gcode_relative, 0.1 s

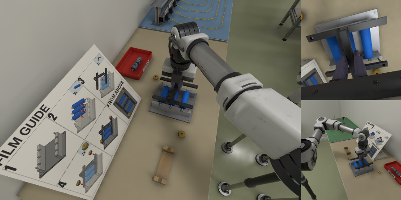R 637 42 106, 0 0 -100, -100 1 0, 13. Base. Camera 590 429 576, 22 -52 -82, -94 -33 -4

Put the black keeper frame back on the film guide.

G91 G1 X0.5 Y0.4 Z-1.4 A0.0 B0.0 C0.0 S0.0
